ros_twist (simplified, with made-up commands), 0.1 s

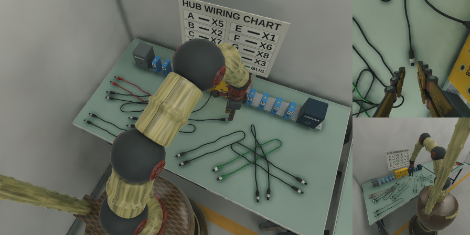R 609 -123 922, -1 0 -100, 94 34 -1, 28. Base. Camera 76 -202 1923, 37 27 -89, 44 -89 -9

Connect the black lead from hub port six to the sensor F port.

twist: {linear: {x: -0.014, y: 0.031, z: -0.023}, angular: {x: -0.01, y: -0.04, z: 0.04}}
gripper: {position: 0.028}
cmd_vel: {linear: {x: 0.000, y: 0.000}, angular: {z: 0.00}}
